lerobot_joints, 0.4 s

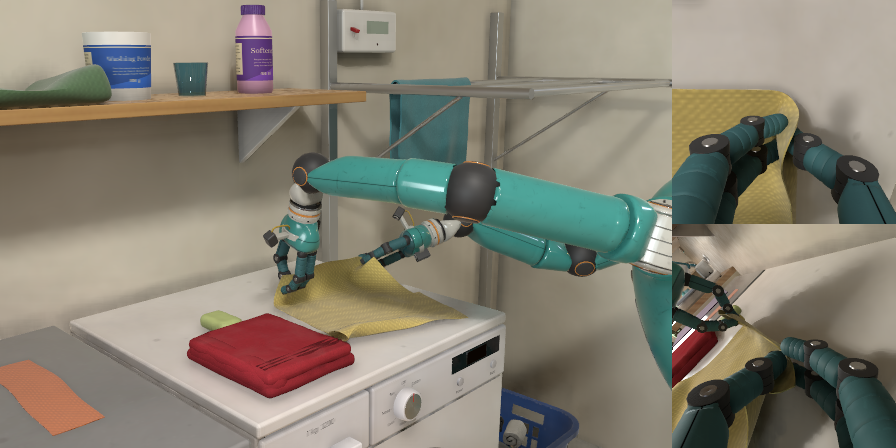R joints 92 -3 -26 62 50 -41 104, 623 317 898, 37 89 -28, 69 -46 -56, 0, tips 0 -6 146, 12 6 147, -12 6 147. L joints -51 130 76 53 -66 71 -9, 619 542 899, 32 -2 -95, 95 -3 32, 0, tips 0 5 147, 12 -5 147, -12 -4 148. Torso joints 334. Camera -362 1394 1317, 69 -69 -23, -71 -71 0
{"right_j1.pos": 92.2, "right_j2.pos": -2.6, "right_j3.pos": -25.9, "right_j4.pos": 61.5, "right_j5.pos": 49.9, "right_j6.pos": -40.9, "right_j7.pos": 104.4, "right_grip.pos": 0, "right_thumb_x.pos": 0.0, "right_thumb_y.pos": -5.7, "right_thumb_z.pos": 146.0, "right_index_x.pos": 11.5, "right_index_y.pos": 5.8, "right_index_z.pos": 147.5, "right_middle_x.pos": -11.5, "right_middle_y.pos": 6.2, "right_middle_z.pos": 147.4, "left_j1.pos": -51.4, "left_j2.pos": 130.3, "left_j3.pos": 75.7, "left_j4.pos": 53.1, "left_j5.pos": -65.7, "left_j6.pos": 70.6, "left_j7.pos": -8.6, "left_grip.pos": 0, "left_thumb_x.pos": 0.0, "left_thumb_y.pos": 5.3, "left_thumb_z.pos": 146.6, "left_index_x.pos": 11.5, "left_index_y.pos": -5.0, "left_index_z.pos": 146.7, "left_middle_x.pos": -11.5, "left_middle_y.pos": -3.8, "left_middle_z.pos": 148.0, "t1.pos": 333.7}

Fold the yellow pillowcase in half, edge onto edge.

{"right_j1.pos": 98.8, "right_j2.pos": -3.9, "right_j3.pos": -23.4, "right_j4.pos": 47.1, "right_j5.pos": 54.1, "right_j6.pos": -34.8, "right_j7.pos": 96.4, "right_grip.pos": 0, "right_thumb_x.pos": 0.0, "right_thumb_y.pos": 9.9, "right_thumb_z.pos": 138.1, "right_index_x.pos": 11.5, "right_index_y.pos": -5.7, "right_index_z.pos": 141.5, "right_middle_x.pos": -11.5, "right_middle_y.pos": -5.7, "right_middle_z.pos": 141.6, "left_j1.pos": -53.8, "left_j2.pos": 133.7, "left_j3.pos": 75.6, "left_j4.pos": 48.2, "left_j5.pos": -63.2, "left_j6.pos": 62.6, "left_j7.pos": -8.8, "left_grip.pos": 0, "left_thumb_x.pos": 0.0, "left_thumb_y.pos": -11.5, "left_thumb_z.pos": 138.0, "left_index_x.pos": 11.5, "left_index_y.pos": 6.3, "left_index_z.pos": 141.5, "left_middle_x.pos": -11.5, "left_middle_y.pos": 9.9, "left_middle_z.pos": 141.5, "t1.pos": 333.7}
